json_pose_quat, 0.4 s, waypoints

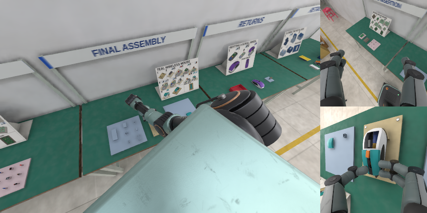R 444 -276 56, -44 -34 -83, 19 87 -46, 20, tips 0 -19 129, 12 18 131, -12 18 130. L 306 378 700, 63 38 -68, 39 -91 -13, 126, tips 0 75 145, 12 -74 147, -12 -74 147. Base. Head -42 56. Camera 105 -47 814, 42 -38 -83, -67 -74 0
{"right": {"position": [0.444, -0.276, 0.056], "rotation": [0.201, -0.146, -0.945, 0.213], "gripper": 0.020, "thumb": [0.000, -0.019, 0.129], "index": [0.012, 0.018, 0.131], "middle": [-0.012, 0.018, 0.130]}, "left": {"position": [0.306, 0.378, 0.700], "rotation": [0.141, -0.902, -0.160, -0.376], "gripper": 0.126, "thumb": [0.000, 0.075, 0.145], "index": [0.012, -0.074, 0.147], "middle": [-0.012, -0.074, 0.147]}, "base": [0.000, 0.000, 0.000], "head": [-0.733, 0.976]}

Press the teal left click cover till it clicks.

{"right": {"position": [0.442, -0.276, 0.042], "rotation": [0.201, -0.146, -0.945, 0.214], "gripper": 0.009, "thumb": [0.000, -0.015, 0.129], "index": [0.012, 0.010, 0.131], "middle": [-0.012, 0.011, 0.130]}}
